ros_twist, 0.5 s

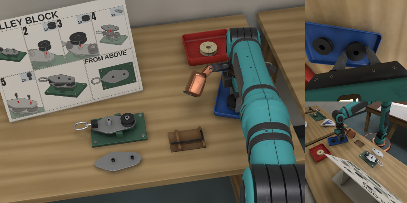R 251 -699 861, 0 0 -100, -42 91 0, 55. Base. Camera 154 231 1877, 25 -63 -74, -95 -30 -6

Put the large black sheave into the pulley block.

twist: {linear: {x: 0.095, y: 0.058, z: 0.061}, angular: {x: 0.00, y: 0.00, z: 0.00}}
gripper: {position: 0.045}
cmd_vel: {linear: {x: 0.000, y: 0.000}, angular: {z: 0.000}}
